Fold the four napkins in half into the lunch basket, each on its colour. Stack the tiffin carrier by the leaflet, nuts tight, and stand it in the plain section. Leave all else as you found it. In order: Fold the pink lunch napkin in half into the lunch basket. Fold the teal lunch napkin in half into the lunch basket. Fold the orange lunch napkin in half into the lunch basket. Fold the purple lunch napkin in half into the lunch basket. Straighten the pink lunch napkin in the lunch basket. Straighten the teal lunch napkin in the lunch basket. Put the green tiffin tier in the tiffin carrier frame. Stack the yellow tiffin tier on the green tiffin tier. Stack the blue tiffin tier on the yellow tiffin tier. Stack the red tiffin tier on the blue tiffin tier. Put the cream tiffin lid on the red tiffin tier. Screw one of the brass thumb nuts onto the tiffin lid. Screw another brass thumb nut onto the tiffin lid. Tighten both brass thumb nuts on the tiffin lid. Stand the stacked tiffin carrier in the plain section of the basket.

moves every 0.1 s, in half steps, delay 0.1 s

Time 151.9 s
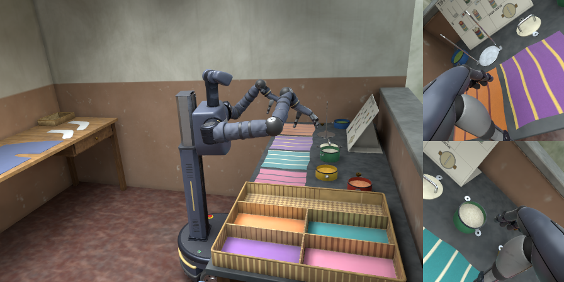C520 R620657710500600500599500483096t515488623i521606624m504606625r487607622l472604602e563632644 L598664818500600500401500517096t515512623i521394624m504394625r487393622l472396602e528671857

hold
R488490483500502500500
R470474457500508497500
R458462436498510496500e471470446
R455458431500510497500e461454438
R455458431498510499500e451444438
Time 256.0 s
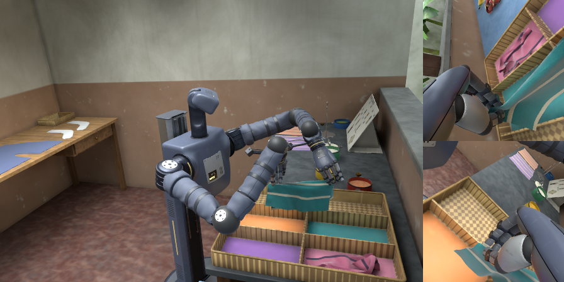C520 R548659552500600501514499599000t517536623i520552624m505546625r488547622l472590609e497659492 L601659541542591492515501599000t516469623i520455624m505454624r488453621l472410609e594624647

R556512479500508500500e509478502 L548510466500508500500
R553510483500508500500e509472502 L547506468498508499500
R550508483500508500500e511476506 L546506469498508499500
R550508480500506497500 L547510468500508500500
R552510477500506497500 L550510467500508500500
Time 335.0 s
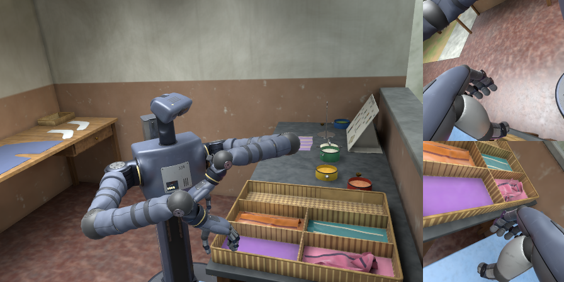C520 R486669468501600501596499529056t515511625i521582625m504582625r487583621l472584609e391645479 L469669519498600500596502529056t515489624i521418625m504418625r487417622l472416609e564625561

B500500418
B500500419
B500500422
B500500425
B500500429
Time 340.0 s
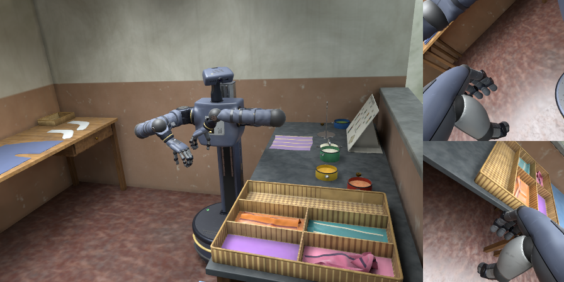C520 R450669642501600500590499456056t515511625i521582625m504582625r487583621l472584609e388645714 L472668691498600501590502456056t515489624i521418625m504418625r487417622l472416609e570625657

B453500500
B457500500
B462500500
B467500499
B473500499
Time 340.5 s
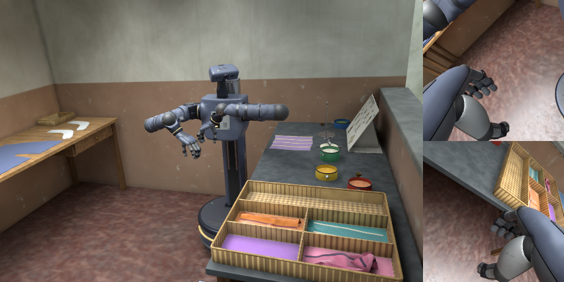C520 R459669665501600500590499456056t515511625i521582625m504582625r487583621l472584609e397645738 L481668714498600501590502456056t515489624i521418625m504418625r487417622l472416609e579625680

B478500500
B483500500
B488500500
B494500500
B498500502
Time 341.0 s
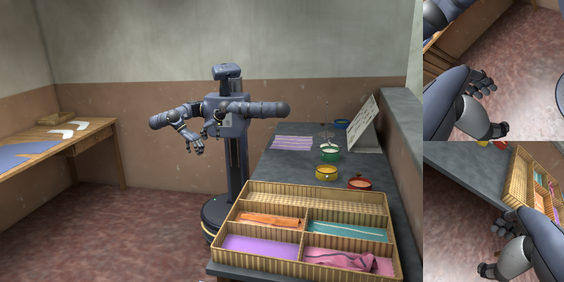C520 R462669676501600500590499456056t515511625i521582625m504582625r487583621l472584609e401645748 L485668724498600501590502456056t515489624i521418625m504418625r487417622l472416609e583625690

B500500506
B500500513
B500500520
B500500527
R503500500 B500500533
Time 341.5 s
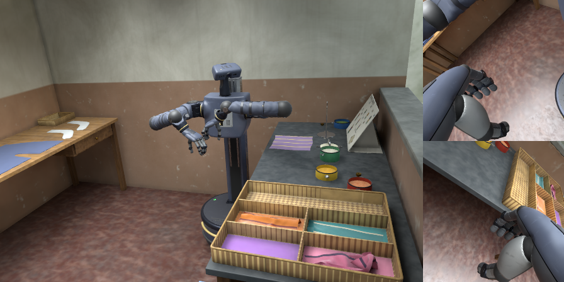C520 R467669674501600500591499459056t515511625i521582625m504582625r487583621l472584609e403645745 L488669724499600501591502459056t515489624i521418625m504418625r487417622l472416609e587625693

L501500498 B500500539
B500500544
B500500550
B500500556
R503500500 B500500561
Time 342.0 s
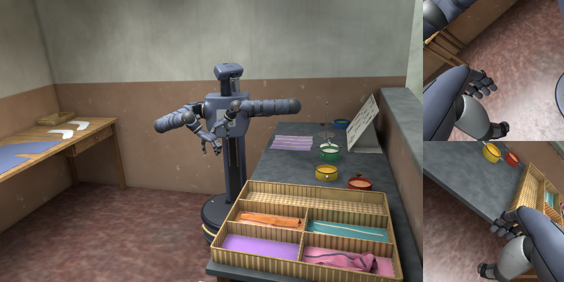C520 R487669669501600500596499473056t515511625i521582625m504582625r487583621l472584609e413645729 L500669720498600501596502473056t515489624i521418625m504418625r487417622l472416609e603625705

B500500565
L502500501 B500500569
B500500573
B500500576
B500500579
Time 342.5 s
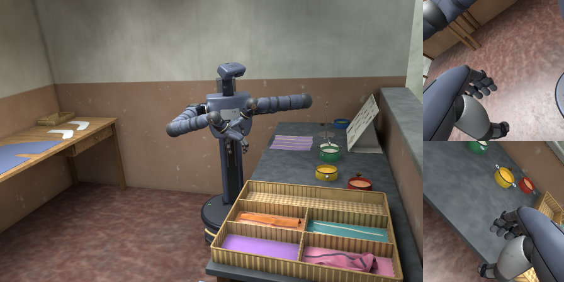C520 R522669666501600500600499498056t515511625i521582625m504582625r487583621l472584609e436645706 L522669719498600500600502497056t515489624i521418625m504418625r487417622l472416609e625625730

R502498501 B500500581
B500500583
L502498501 B500500585
B500500586
B500500586
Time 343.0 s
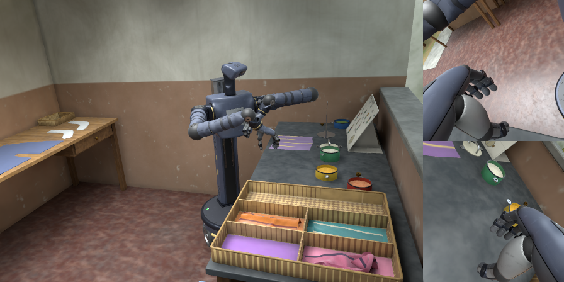C520 R564669674501600501596499528056t515511625i521582625m504582625r487583621l472584609e470645686 L548669725498600500596502528056t515489624i521418625m504418625r487417622l472416609e643625767

B500500586
B500500585
B500500584
B500500582
B500499579
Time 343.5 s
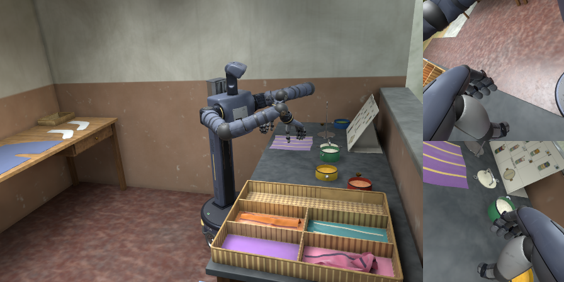C520 R603669696501600501582499557056t515511625i521582625m504582625r487583621l472584609e510645678 L571668740498600499582502557056t515489624i521418625m504418625r487417622l472416609e648625809

B500499576
B500499573
L498500499 B500499570
R498500499 B500499565
B500499560
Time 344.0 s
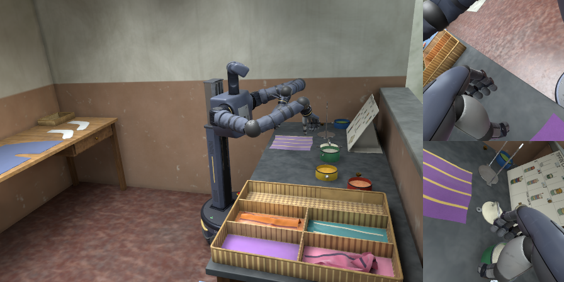C520 R630669725500600501563499578056t515511625i521582625m504582625r487583621l472584609e545645681 L587668758499600499563502577056t515489624i521418625m504418625r487417622l472416609e642625846

B500499555
B500499550
B501499545
R498500499 B501499539
B500499533
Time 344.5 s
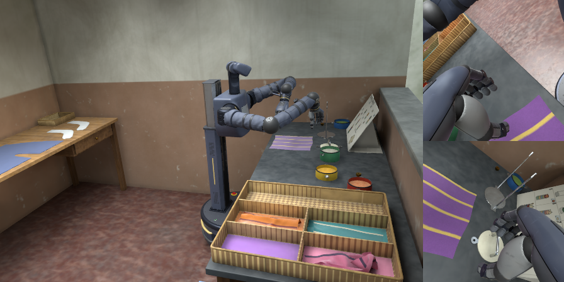C520 R643669750500600501546499589056t515511625i521582625m504582625r487583621l472584609e569645690 L595668773499600498547502588056t515489624i521418625m504418625r487417622l472416609e631625870

L498500499 B500499526
R498498499 B500499519
B500499512
R500500497 L500500497 B500499506
hold
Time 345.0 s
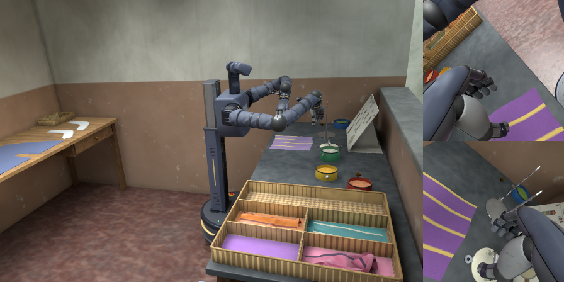C520 R648669762500600501538499593056t515511625i521582625m504582625r487583621l472584609e580645695 L598668781499600498538502592056t515489624i521418625m504418625r487417622l472416609e625625881

hold
hold
R496526519500498500500 L496528515500498500500 B500500500
R492554537500496500500 L491556528500496500500
R491568546500496500500 L489568534500496500500
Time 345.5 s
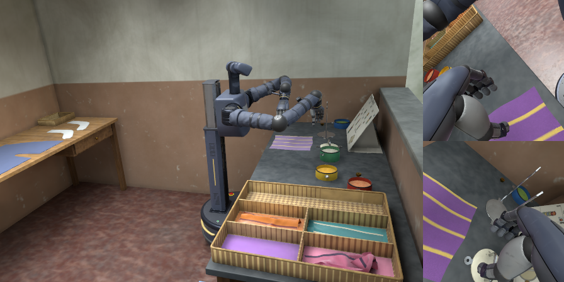C520 R648671763500600501537499593056t515511625i521582625m504582625r487583621l472584609e580646695 L598671782499600499538502593056t515489624i521418625m504418625r487417622l472416609e624626882

R491568546500496500500 L489566534500496500500
R489570544500496500500 L489566532500496500500e490526533
R490570543500496500500 L490568530500496500500
R492568544500494500500 L487568530500496500500
R493564542e508528519 L487564530500496500500
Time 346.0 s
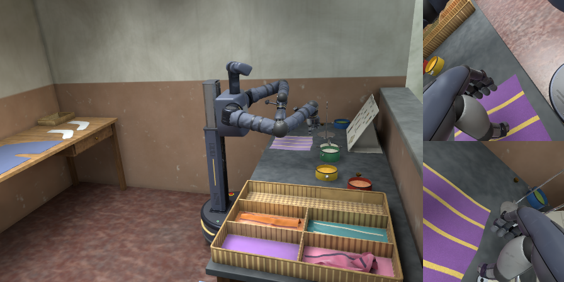C520 R645690775500600501534499594056t515511625i521582625m504582625r487583621l472584609e582656699 L595689790499600499534502594056t515489624i521418625m504418625r487417622l472416609e622634890

R495554526e503520510 L492552521
R497542508 L495540506
R500534497 L498536499
R500532497 L498536499
R500520500 L499522502
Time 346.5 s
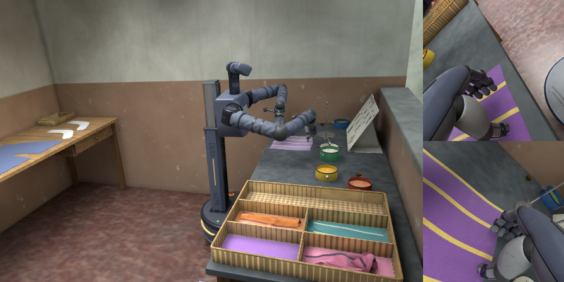C520 R644703781500600501532499595056t515511625i521582625m504582625r487583621l472584609e582663702 L593703795499600499532502595056t515489624i521418625m504418625r487417622l472416609e621642894

hold
hold
hold
hold
hold
